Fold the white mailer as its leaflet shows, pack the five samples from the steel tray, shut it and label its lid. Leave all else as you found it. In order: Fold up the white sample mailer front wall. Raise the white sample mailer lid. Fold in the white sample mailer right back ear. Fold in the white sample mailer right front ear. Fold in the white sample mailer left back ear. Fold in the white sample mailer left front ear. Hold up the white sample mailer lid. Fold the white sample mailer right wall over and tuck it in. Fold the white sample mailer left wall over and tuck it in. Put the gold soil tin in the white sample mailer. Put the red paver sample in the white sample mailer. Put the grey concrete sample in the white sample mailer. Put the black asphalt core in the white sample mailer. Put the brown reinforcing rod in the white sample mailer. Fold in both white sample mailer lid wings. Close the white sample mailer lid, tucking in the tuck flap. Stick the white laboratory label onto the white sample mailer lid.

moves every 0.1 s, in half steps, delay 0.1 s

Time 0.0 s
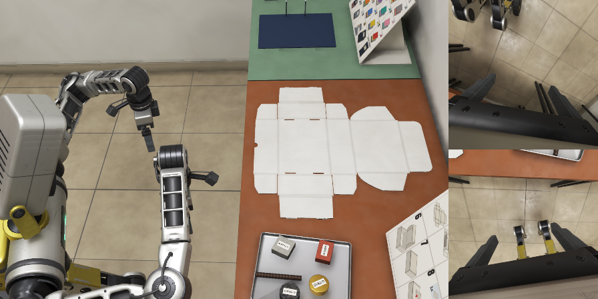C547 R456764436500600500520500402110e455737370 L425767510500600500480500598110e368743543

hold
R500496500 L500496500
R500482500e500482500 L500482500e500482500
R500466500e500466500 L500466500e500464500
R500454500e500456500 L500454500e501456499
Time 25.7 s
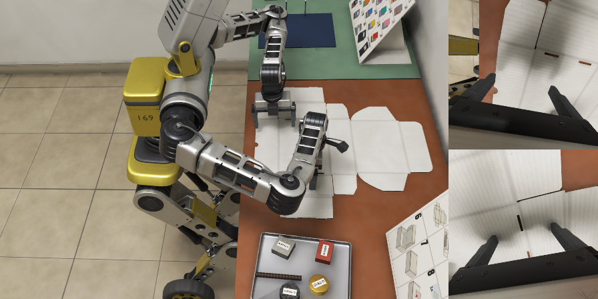C547 R547804497500600500492500400110e520739431 L521795543505600499600495493110e525740615

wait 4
L501502499
hold
L503502500
L503502500
hold
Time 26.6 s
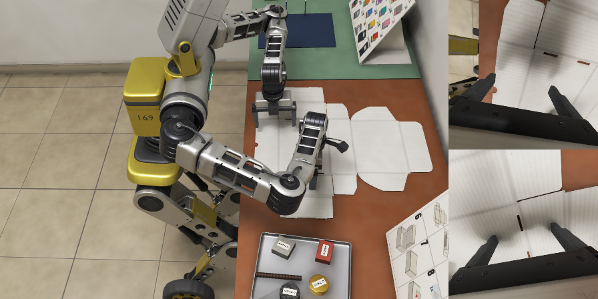C547 R547804497500600500492500400110e520739431 L522795543505600499600495493110e525740615

hold
hold
R497522500
R497524500
hold
R497526500
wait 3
L496510493
L489520489
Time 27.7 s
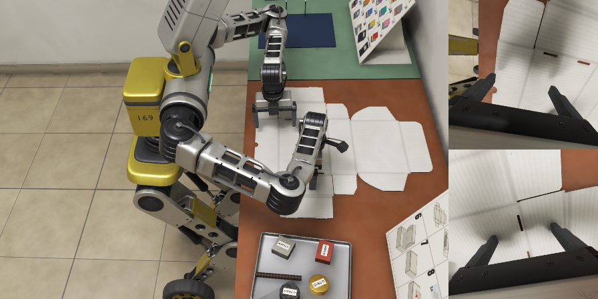C547 R547804497501600500492500400110e520739431 L522795543505600499600495493110e525741615

L486524486
L486524486
L489522486
L490522487501500501500
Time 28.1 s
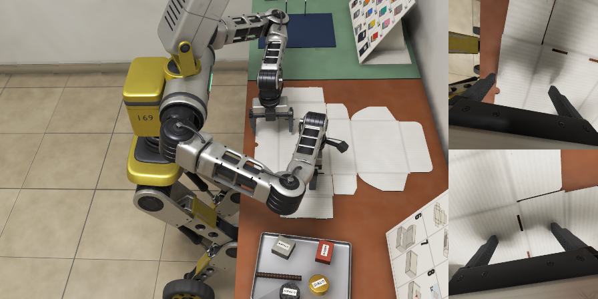C547 R547804497501600500492500400110e520739431 L518800540505600499600495493110e526744611

L494518491
L499512499
L501510501
L503508500
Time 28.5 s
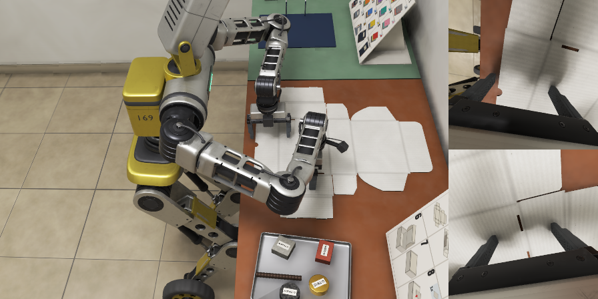C547 R547804497501600500492500400110e520739431 L517803538505600500600495493110e526746610

L501506499
hold
hold
L503502500
L506502500
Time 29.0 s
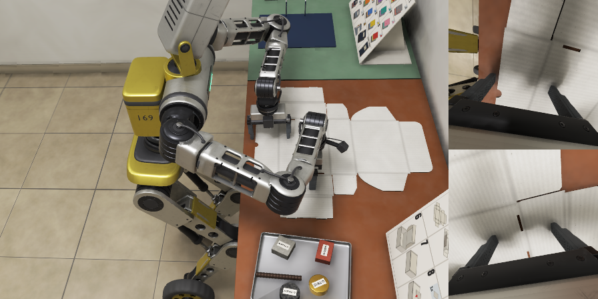C547 R547804497501600500492500400110e520739431 L517804538505600500600495493110e526746609

L508502500
L510502499
L510502499
L510500499
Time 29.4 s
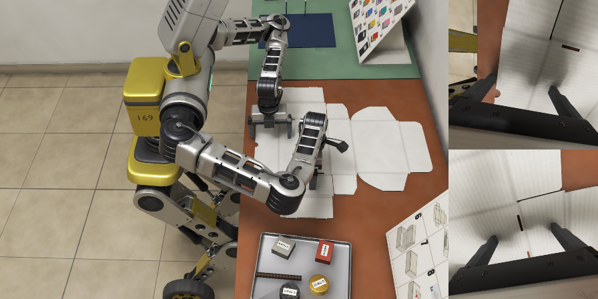C547 R547804497501600500492500400110e520739431 L518804538504600500600496493110e526746610

L510500499
L508502500
hold
L508500500
hold
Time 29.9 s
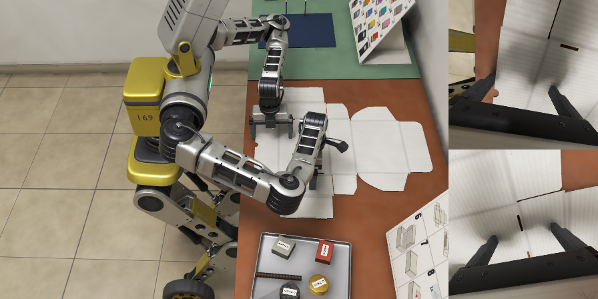C547 R547804497501600500492500400110e520739431 L518804538504600500600496493110e526746610

hold
L508498500
L508496500
L507494499
L507494499
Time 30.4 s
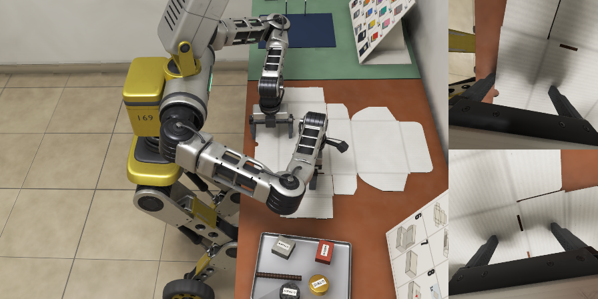C547 R547804497501600500492500400110e520739431 L519803538504600500600496493110e526746610

L507494499
L507494499
hold
hold
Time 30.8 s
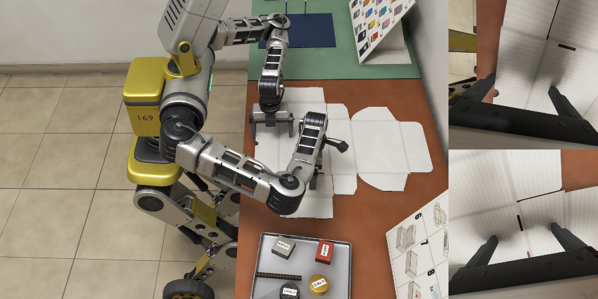C547 R547804497501600500492500400110e520739431 L519802538504600500600496493110e527745610

L507498499
hold
hold
R497526500
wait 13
L510498499
L513496499
L514492497
L514490497
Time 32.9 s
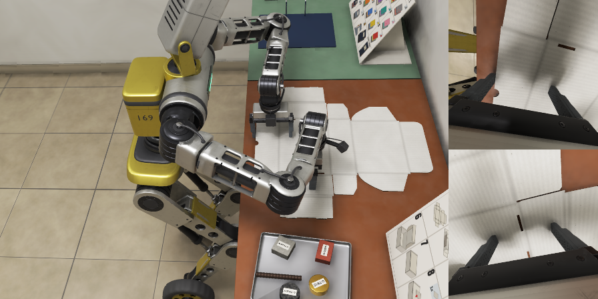C547 R547804497501600500492500400110e520739431 L519802538504600500600496492110e527745610

L514490497
L516490496
L516486496
L516484496
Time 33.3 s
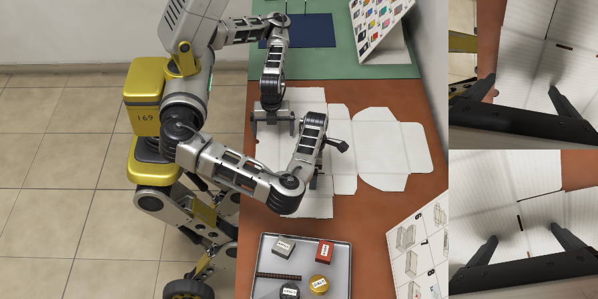C547 R547804498501600500491500400110e520739431 L520800538503600501600497492110e527744610

hold
hold
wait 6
L513496499
L514494503
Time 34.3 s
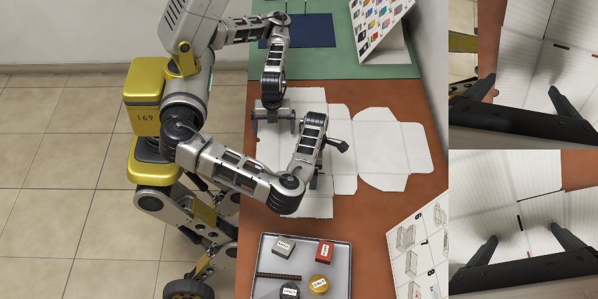C547 R547804497501600500491500400110e520739431 L520799538503600501600497492110e527743610

L516492501
L514492500
L508494500
L508492500
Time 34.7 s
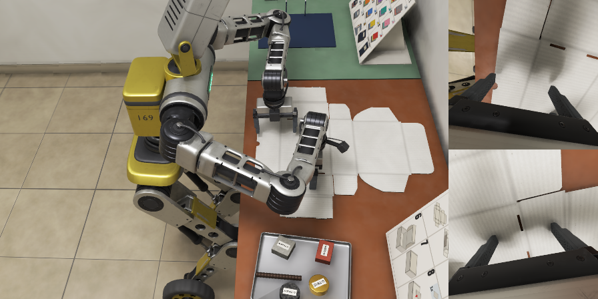C547 R547804498501600500491500400110e520739431 L522797539505600500600495493110e527742611

L507488499
L507488499
L506492500
hold
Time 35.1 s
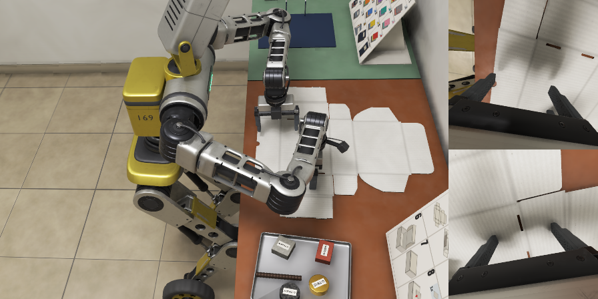C547 R547804498501600500491500400110e520739431 L524794539505600500600495493110e527741611

hold
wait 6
L501502499
Re496508501 Le500492500
R493528499
